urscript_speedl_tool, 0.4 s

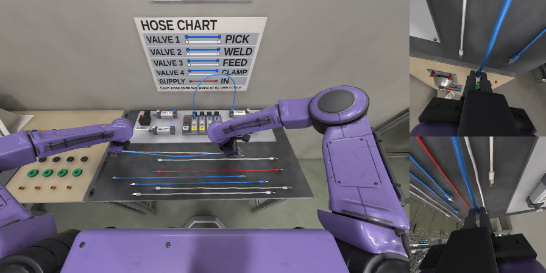R 168 595 323, 56 83 -2, 4 0 100, 13. L -445 595 328, -56 83 -4, 8 0 -100, 13. Base. Head 0 54. Camera 684, 0 81 58, 100 0 0

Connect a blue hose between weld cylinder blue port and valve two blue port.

speedl(in_tool([-0.028, 0.114, -0.102, 0.10, 0.66, 0.23]), a=5) # right
rq_move(255) # right
speedl(in_tool([0.034, -0.119, -0.135, -0.12, 0.66, -0.30]), a=5) # left
rq_move(254) # left
set_base([0.000, 0.000, 0.000])
set_head([0.00, 0.00])
